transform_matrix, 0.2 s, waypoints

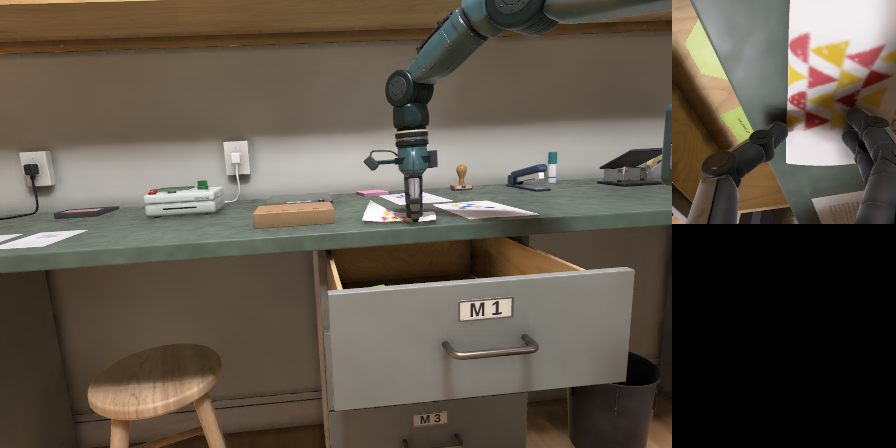R 530 324 202, -4 -2 -100, 97 -24 -4, 41, tips 0 -4 121, 10 52 123, -10 51 123. Camera -228 532 336, 98 -8 -18, -9 -99 -5
matrix: 0.241 0.970 -0.042 0.530 0.970 -0.241 -0.017 0.324 -0.026 -0.037 -0.999 0.202; gripper: 0.041; thumb: 0.000 -0.004 0.121; index: 0.010 0.052 0.123; middle: -0.010 0.051 0.123

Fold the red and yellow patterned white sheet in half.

matrix: 0.241 0.970 -0.043 0.530 0.970 -0.242 -0.017 0.324 -0.027 -0.038 -0.999 0.203
